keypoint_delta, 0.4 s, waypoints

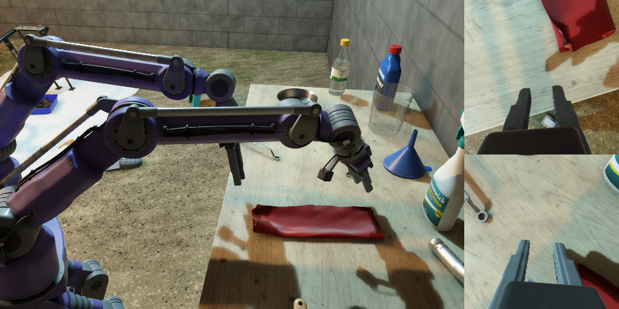R 330 592 727, 45 85 27, 48 2 -88, 27. L 18 585 741, 18 95 -25, -29 -20 -94, 24. Camera 648, 0 57 82, 100 0 0

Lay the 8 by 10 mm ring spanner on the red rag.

R492494535499494510516484523 L425485552484489446516511551
